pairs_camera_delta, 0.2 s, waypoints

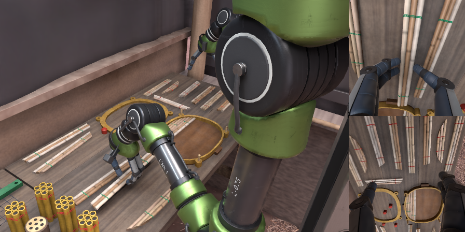R 129 -186 1283, -5 85 52, 85 31 -42, 126, tips 0 -75 146, 12 74 147, -12 74 147. L -143 173 906, -6 85 53, -86 -31 41, 26, tips 0 22 145, 12 -21 146, -12 -22 146. Base. Camera 675, 5 -85 -53

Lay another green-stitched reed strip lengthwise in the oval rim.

R: position x=+0 y=+0 z=+0 | L: position x=+7 y=-7 z=+8 grip=-15 thumb thumb_x=+0 thumb_y=-3 thumb_z=-1 index index_x=+0 index_y=+4 index_z=-1 middle middle_x=+0 middle_y=+3 middle_z=-1 | base forward=+0 left=+0 turn_left=+0.0
